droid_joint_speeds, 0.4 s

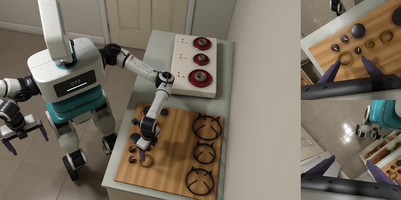R joints -6 130 31 116 -45 89 -141, 330 -292 283, 0 0 -100, 0 100 0, 128. L joints 79 35 -74 86 -99 99 -104, 516 188 70, -1 0 -100, -45 89 0, 86. Torso joints 354. Base. Camera 1138 -163 1452, -52 30 -80, 50 87 0

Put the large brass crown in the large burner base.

[0.00, 0.00, 0.00, 0.00, 0.00, 0.00, 0.00, 0.00, 0.01, -0.20, -0.04, -0.22, -0.04, -0.04, -0.09, 0.33, 0.000, 0.000, 0.000, 0.000]
